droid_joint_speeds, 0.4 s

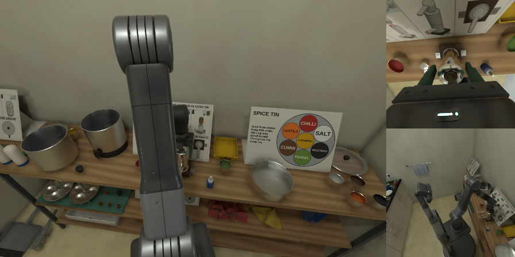R joints 5 37 102 0 41 16, 470 -104 903, 0 0 -100, -37 -93 0, 72. Torso joints 480. Base. Camera -86 -21 1531, 74 -18 -65, -24 -97 0

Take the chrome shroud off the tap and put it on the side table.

[0.00, 0.00, 0.00, 0.00, 0.00, -0.01, 0.60, 0.000, 0.000, 0.000, 0.000]
